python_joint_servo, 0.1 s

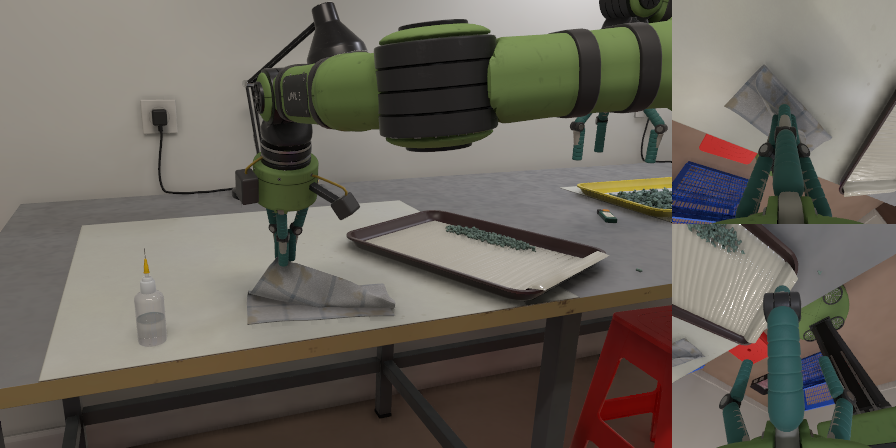R joints 93 6 -79 94 -86 101 -92, 409 55 932, 0 0 -100, 0 -100 0, 102. L joints 51 82 -55 80 89 -71 62, 467 547 812, 26 -4 -96, 88 -40 25, 4. Torso joints 627. Camera -265 727 1077, 91 -32 -28, -33 -94 1
right.servo_j([1.628, 0.107, -1.385, 1.633, -1.500, 1.757, -1.603])
right.gripper.move(0.102)
left.servo_j([0.896, 1.427, -0.961, 1.388, 1.550, -1.235, 1.078])
left.gripper.move(0.004)
torso.move(0.627)

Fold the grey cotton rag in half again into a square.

right.servo_j([1.628, 0.107, -1.386, 1.634, -1.500, 1.757, -1.603])
left.servo_j([0.779, 1.569, -1.005, 1.447, 1.720, -0.991, 1.138])
left.gripper.move(0.000)
